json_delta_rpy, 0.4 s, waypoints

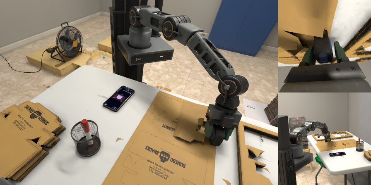R 755 48 40, 31 -17 -93, 50 86 1, 54. Camera 946 -367 514, -68 31 -66, 35 93 7

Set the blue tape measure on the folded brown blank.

{"arm": {"position": {"x": -0.4, "y": 0.4, "z": -0.2}, "rotation": {"roll": 0.1, "pitch": 0.0, "yaw": -0.1}, "grip": 0.21}}
